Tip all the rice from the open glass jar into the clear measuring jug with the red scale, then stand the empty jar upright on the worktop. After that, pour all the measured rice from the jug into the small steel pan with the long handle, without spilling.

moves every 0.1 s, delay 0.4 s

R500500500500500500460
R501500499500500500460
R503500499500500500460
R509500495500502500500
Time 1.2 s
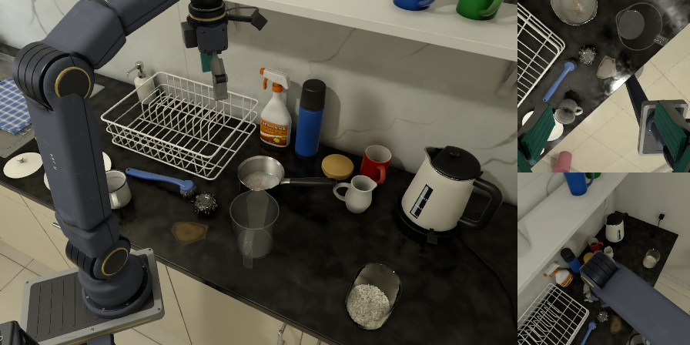C545 R474604413500600500532500405096e433563353

R516500490500503500500
R526500484500504500460
R536501478500506500460
R541505475500507500461
R543511474500508500500
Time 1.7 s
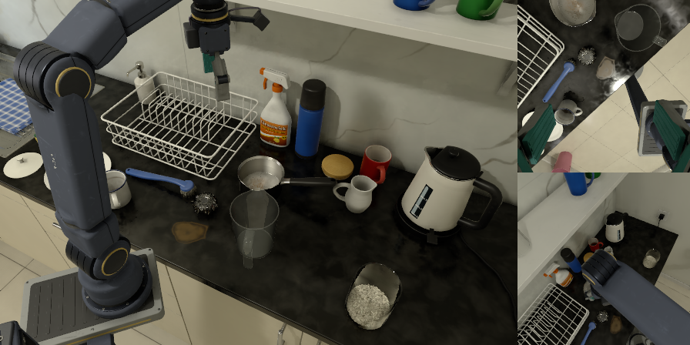C545 R477604412500600500530500405089e434563353

R544519473500508499500
R546527473500508499500
R546534474499508500500
R545538474499507499500
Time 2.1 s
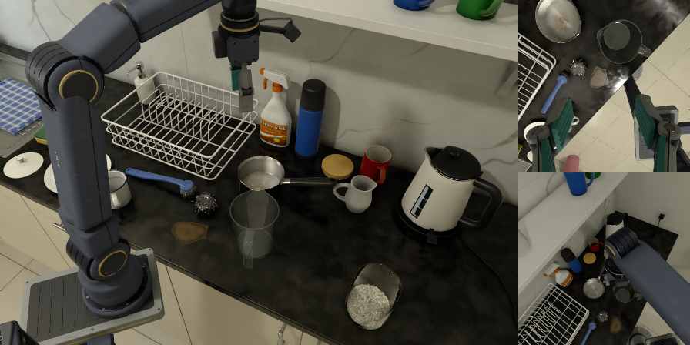C545 R495606400499600500519501402050e438564354

R545540473500507499500
R546539473500508499500
R546539473500508499500
R546540473500508499500
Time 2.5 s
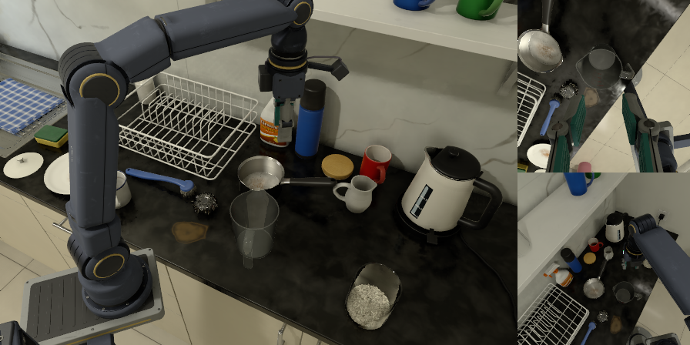C545 R515620388500600500508500400038e447566357

R546541473500508499500
R546542472500507499500
R545542473500507499500
R543542475500507499500
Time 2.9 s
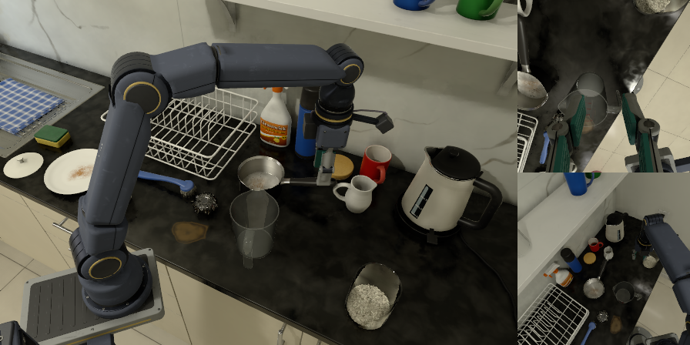C545 R532636378499600500497500400038e463573359

R536541480500506499500
R527539486500505499500
R518533492
R509526497500501499500
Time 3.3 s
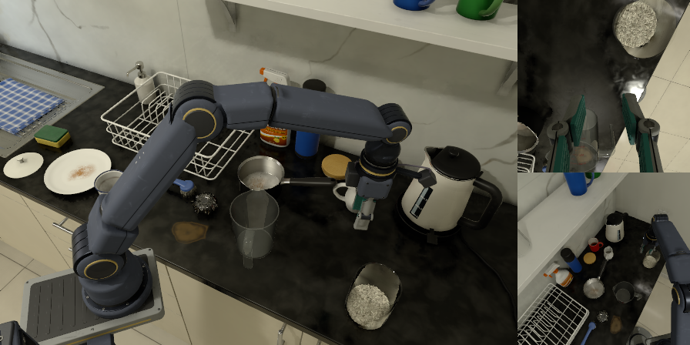C545 R554656364499600500485500401038e481586358

R503517501
R500509501
R500503501
hold
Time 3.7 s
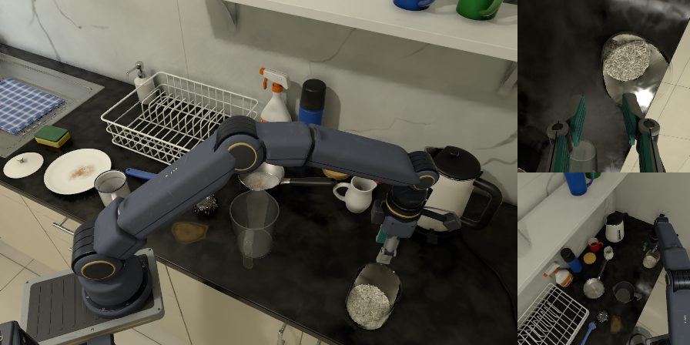C545 R562670359499600500480500402038e490596357

hold
hold
R500502501
R500504501
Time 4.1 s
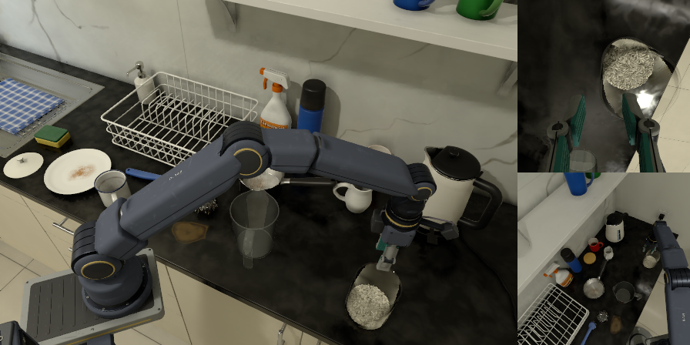C545 R563673359500600500480500402038e491597357

R500511501
R500519501
R499526500
R499529500
R499527499
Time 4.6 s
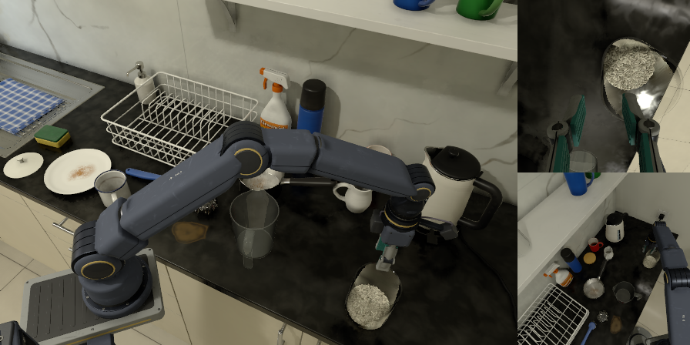C545 R563676359500600500480500402038e491597358

R500522499500500500488
R500514499
R500507500
hold
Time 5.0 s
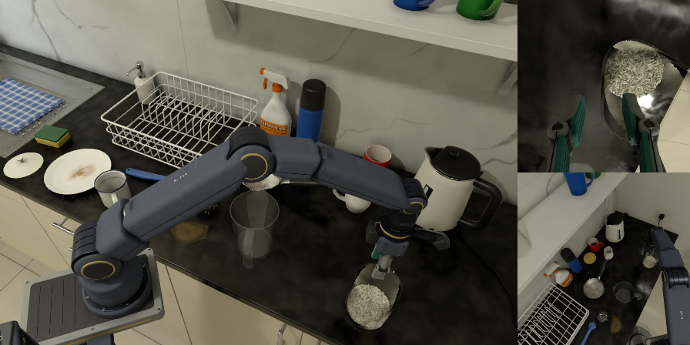C545 R562686360500600500480500402038e494601358

hold
R500500500500500500464
hold
hold
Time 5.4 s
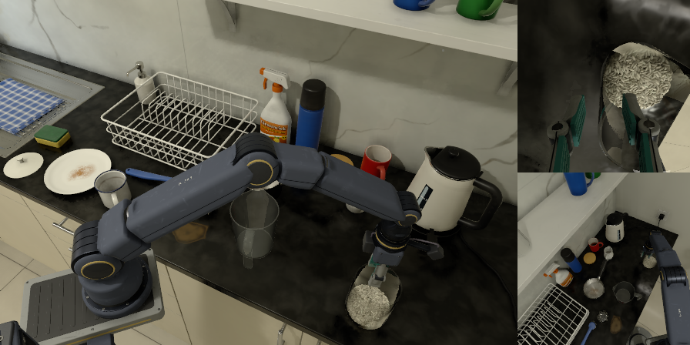C545 R562692359500600500480500402038e495603358

hold
hold
hold
hold
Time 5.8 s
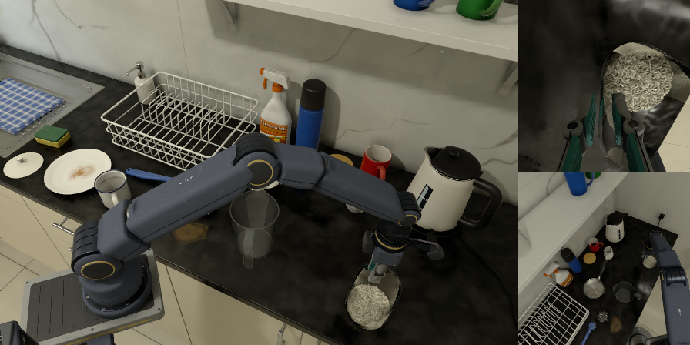C545 R562692359500600500480500402008e495603358

hold
hold
hold
R500499500
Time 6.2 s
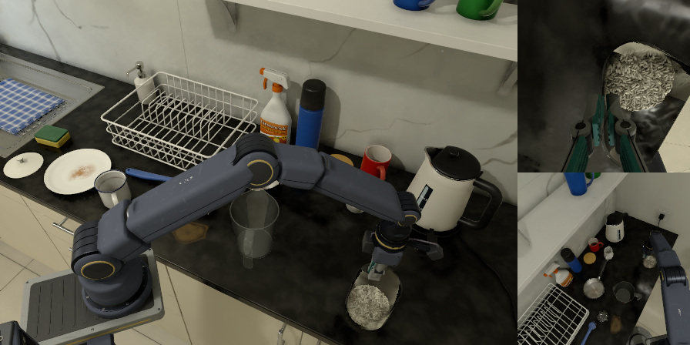C545 R562692359500600500480500402005e495603358

R500498501
R500493501
R501487501
R501480499
R499474499
R497467501
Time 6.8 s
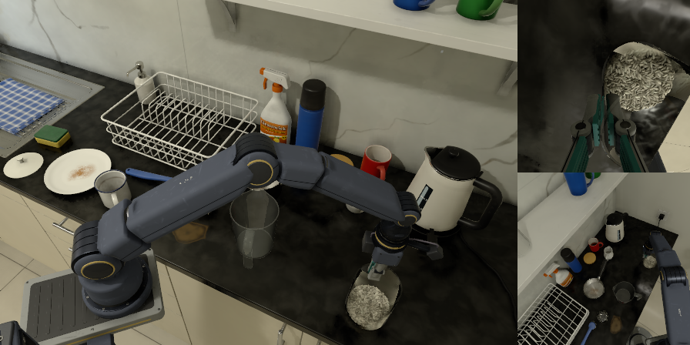C545 R562691360500600500480500402005e494603358

R495463504499499500500
R490462509499498500500
R484462515499497500500
R476463521500495500500
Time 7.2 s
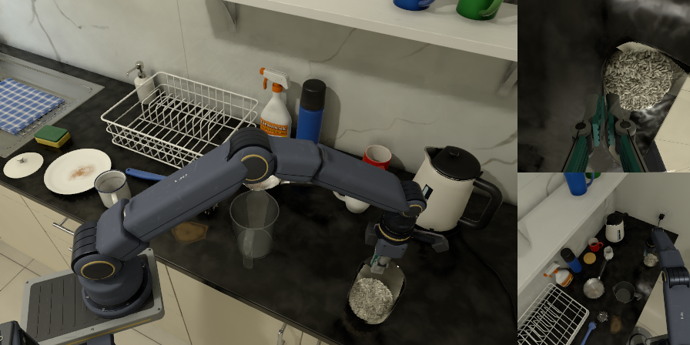C545 R561678360500600501480501402005e492598358

R470463525500494500500
R466465527502494500500
R464467528504493500500
R464471529508493500500
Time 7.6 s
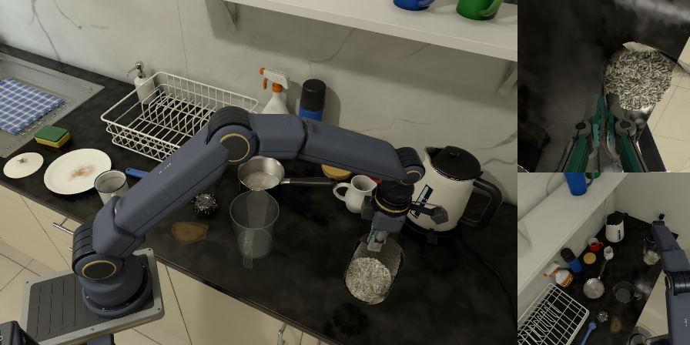C545 R555664366500600501485501401005e483588359

R464476531510493500500
R464482531512493501500
R464486531514493501500
R465489529514493501500
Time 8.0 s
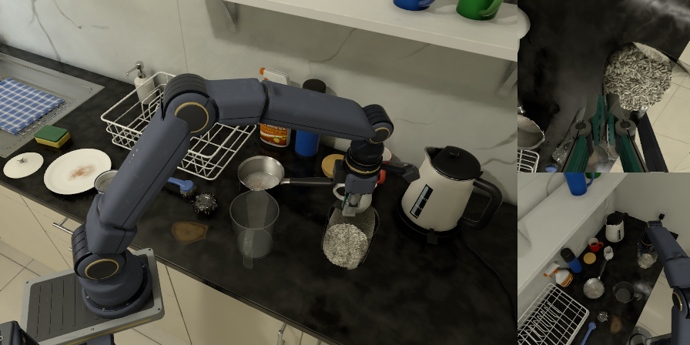C545 R540650378501600508495509401005e468576359

R465491528514493501500
R464491527514493502500
R463491526514493503500
R463493525514493503500
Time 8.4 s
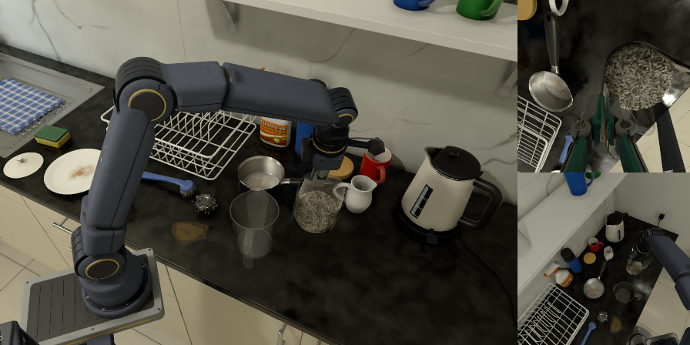C545 R524644392499596529505529405005e456569355

R464495524514493503500
R466496523514493503500
R467496522514493504500
R469496520513493504500
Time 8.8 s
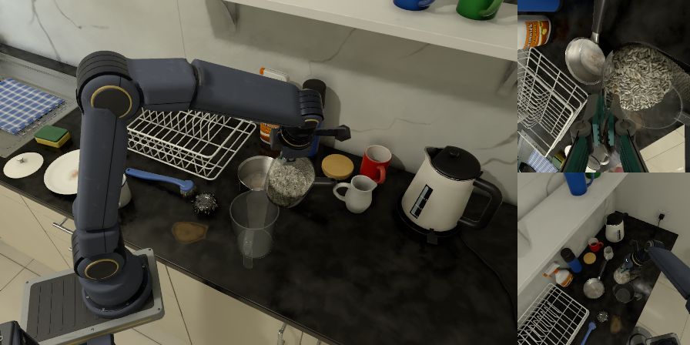C545 R506641405491585552515553416005e447565351

R473497517513494504500
R480500512513495504500
R486501507511497504500
R492502503508498503500
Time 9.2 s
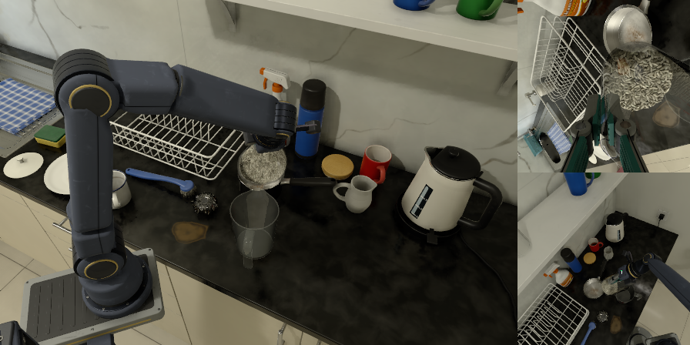C545 R492640415481571568520570431005e443564349

R497502501506499502500
R499501499
R500500499501500501500
hold
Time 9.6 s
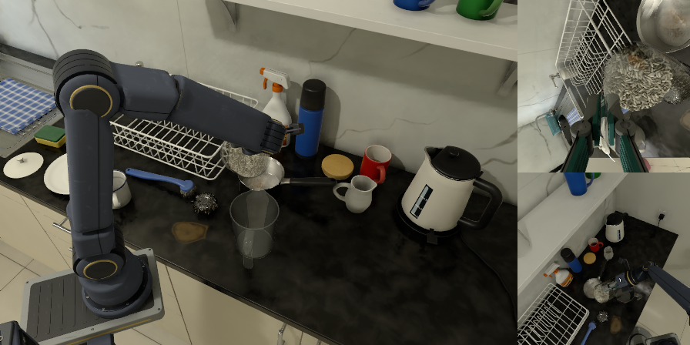C545 R486641418475559577519581444005e444564349

hold
hold
hold
hold
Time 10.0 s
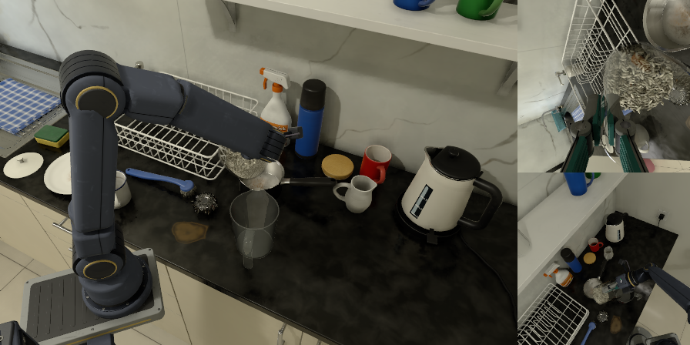C545 R486642418475558578518582445005e445564350

hold
hold
hold
hold
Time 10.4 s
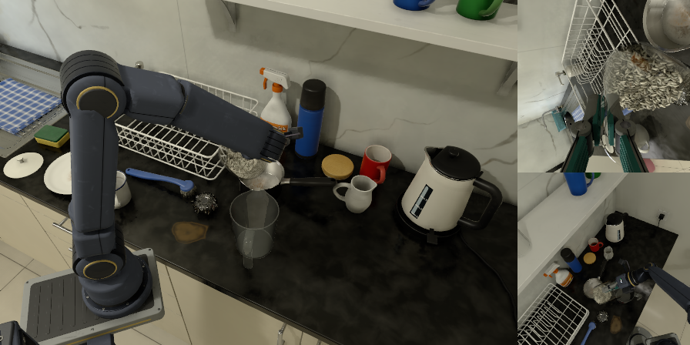C545 R486642418475558578518582445005e445564350

hold
hold
hold
hold
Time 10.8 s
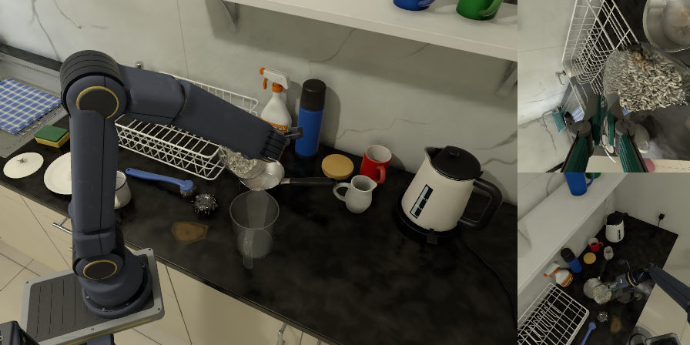C545 R486642418475558578518582445005e445564350

R501500498504499501500
R501501496507499503500
R502502493509499504500
R502504491510498505500
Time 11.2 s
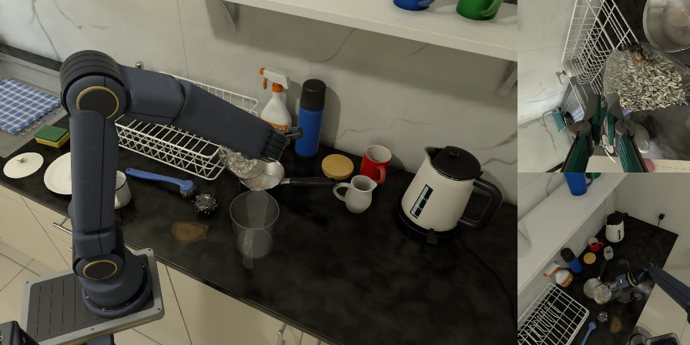C545 R486642418474557578518582446005e445564350

R503505490512498506500e525509504
R503506489514498506500
R503508489516498506500
R504509488517499506500
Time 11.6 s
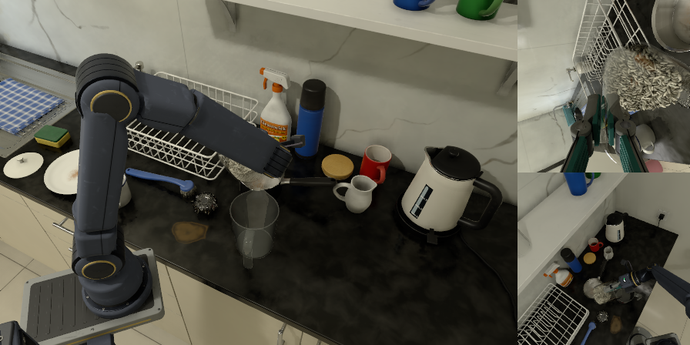C545 R487643415470546584515589457005e452566350

R505509487517499506500
R505508487516499506500
R504505488515500506500
R503502489513501505500
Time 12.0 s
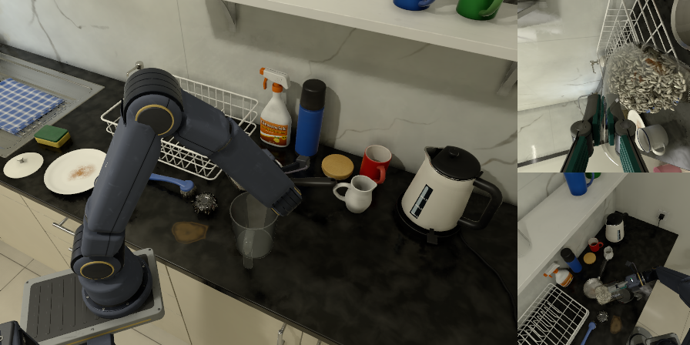C545 R488647410465522591507598479005e466573350

R503500491511500504500
R503500493510500503500
R502499494508500503500
R501499495507500503500
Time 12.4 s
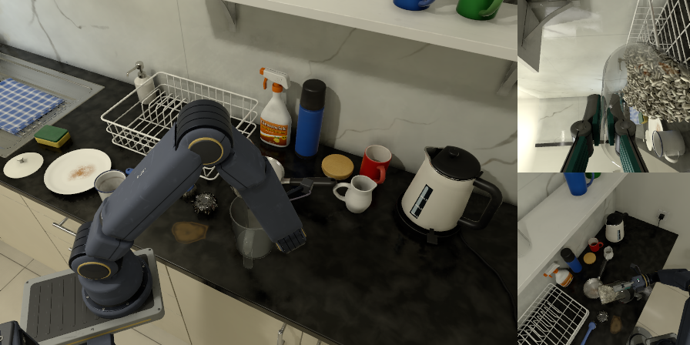C545 R490650405465498593499600502005e480583347

R501499495507499502500
R502499495507500502500e510511492
R503499495507500503500e510511489
R502499496507500503500e510512488
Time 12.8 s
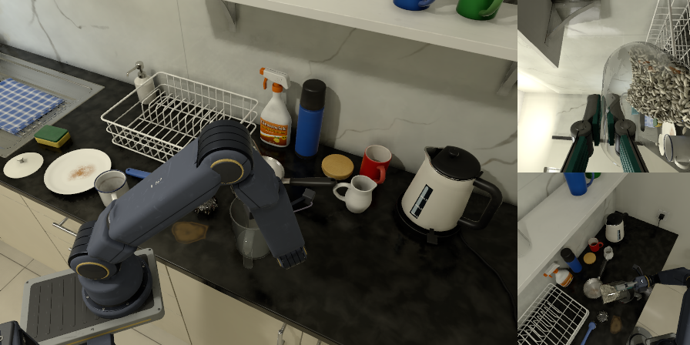C545 R491650402465484592495599515005e485588345

R501499496507500502500e509511488
R501498495507500502500e508511489
R502499495507500503500e508512489
R502499495507500503500e508513488
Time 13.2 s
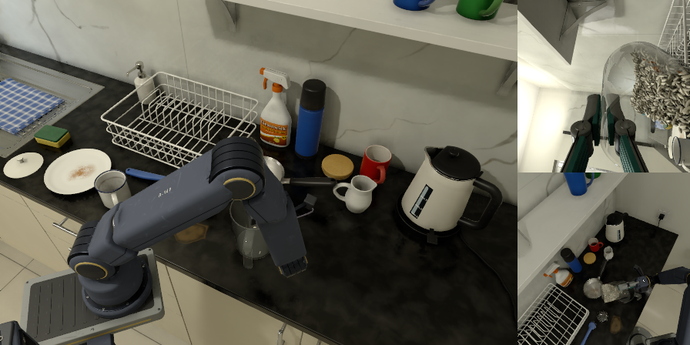C545 R492650400465475590492597524005e489593340

R502499494507500502500e508513488
R502500494507500502500e507513488
R502500495507500503500e507514488
R501500495507500503500e507514488
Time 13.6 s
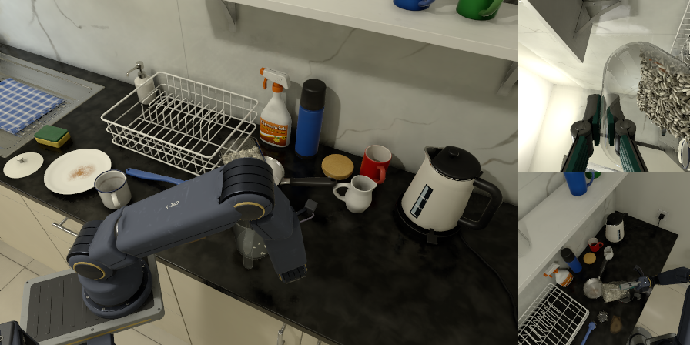C545 R493650397466465587489594533005e493598335

R501500495507500503500e506514488
R502500495507500502500e506515488
R501500495507500502500e505515488
R501500496507501502500e504514489
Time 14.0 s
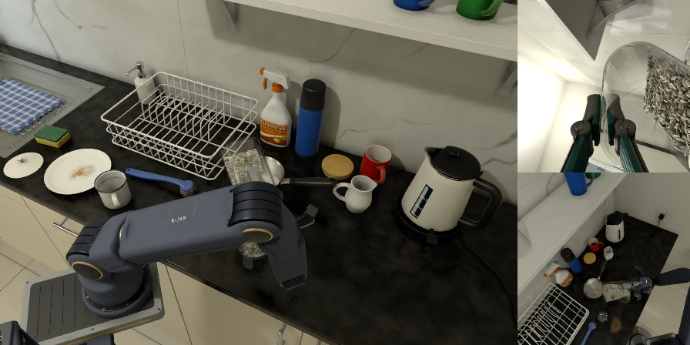C545 R494650395467457584486590540005e496604330

R501500497505500502500e503511490
Re501507492
hold
hold
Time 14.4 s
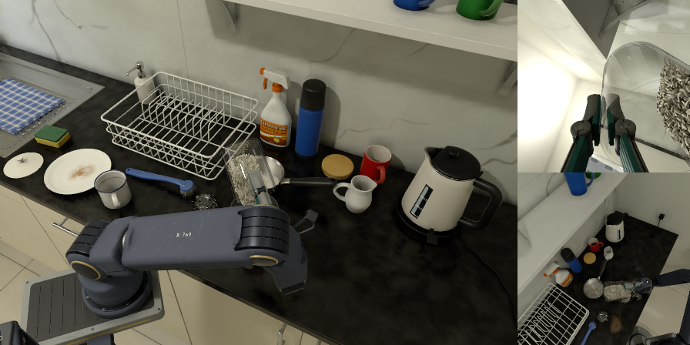C545 R494651393469449580484586549005e498610325

hold
hold
hold
hold
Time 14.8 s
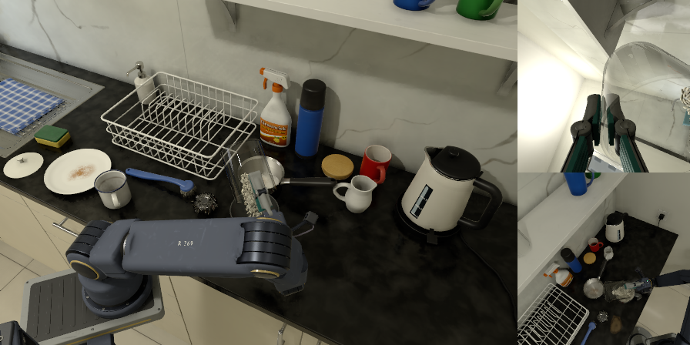C545 R494651393468447579483585550005e498611323

hold
hold
hold
hold
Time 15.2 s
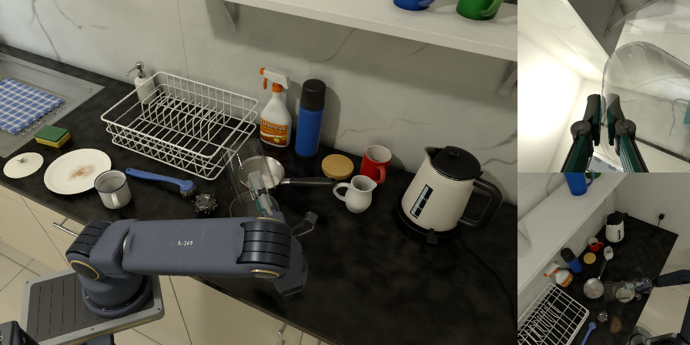C545 R494651393468447579483585550005e498611323

hold
hold
hold
R500498501500500500500e499499496
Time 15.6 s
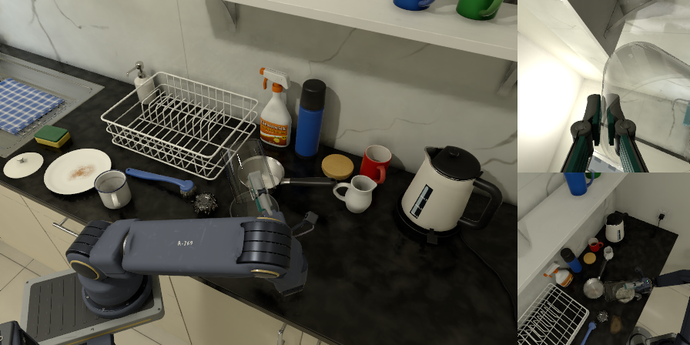C545 R494651393468447579483585550005e498611323

R499497503498500499500e496496493
R497496507493500498500e492487494
R496495511488501496500e487475500
R495495515483501494500
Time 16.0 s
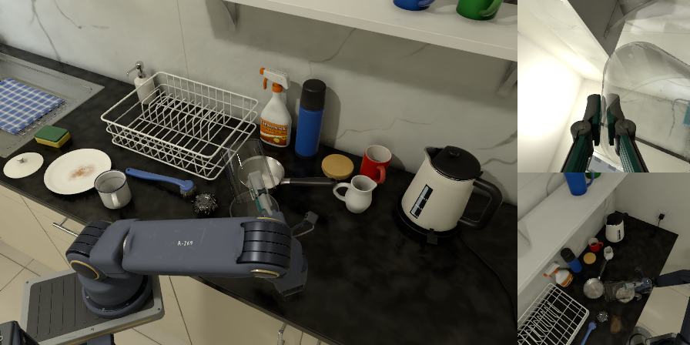C545 R494650393468449580484586549005e498611323

R493497518480500493500
R493498519478499493500
R493499520478500492500
R493496520478500492500
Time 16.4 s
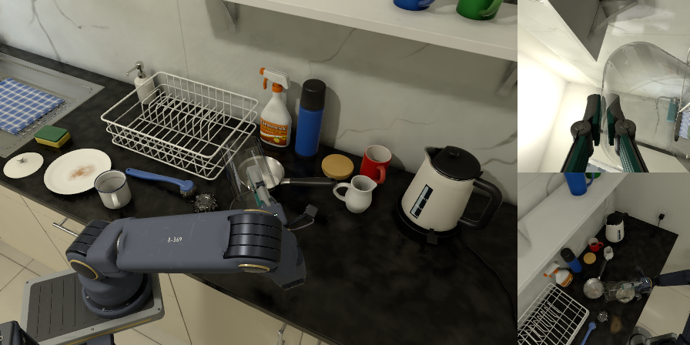C545 R493649397467466588490594532005e492600323

R493491519478500493500
R494488518478501492500
R494487518478501492500
R495487516478500493500
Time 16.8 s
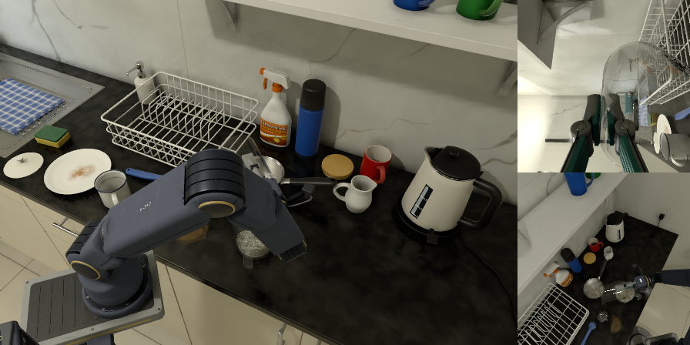C545 R489648407464509593503600492005e478582333

R497488514478501493500
R505491508478503492500
R513494500479504492500
R524497490478506493500
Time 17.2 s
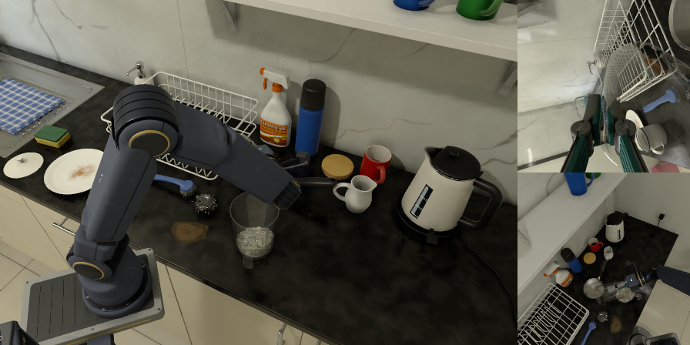C545 R487643414467541585513591461005e457568342

R533500482478508493500
R541503476478509493500
R545506472477509494500
R546508469476509495500
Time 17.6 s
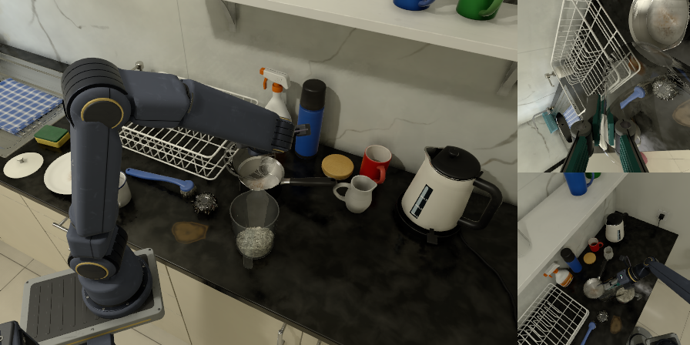C545 R493641414478572566519570431005e447565346

R545510466476509496500
R544514464477509497500
R544517463478509498500
R544516463482509498500
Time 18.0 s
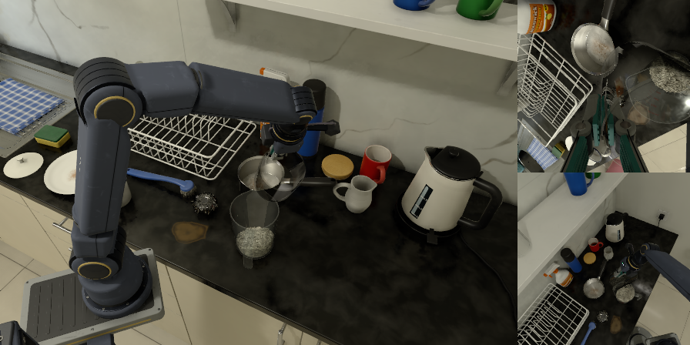C545 R514643400494594534512534407005e453567348

R545515463487509499500
R546519461493509500500
R547526460497509500500
R545534460499509499500
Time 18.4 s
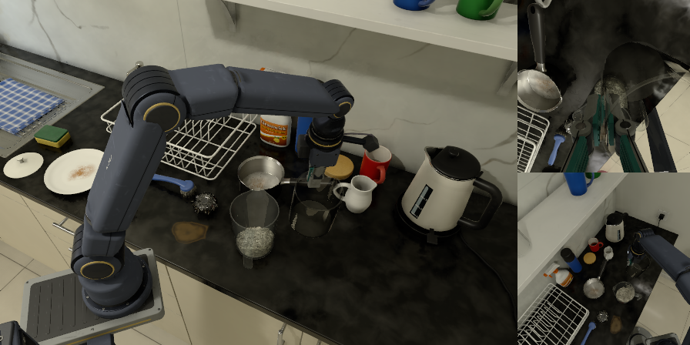C545 R531649386499600507501507400005e465573353

R540541463499508499500
R531545470500506500500
R522546480500504500500
R513545489499503500500
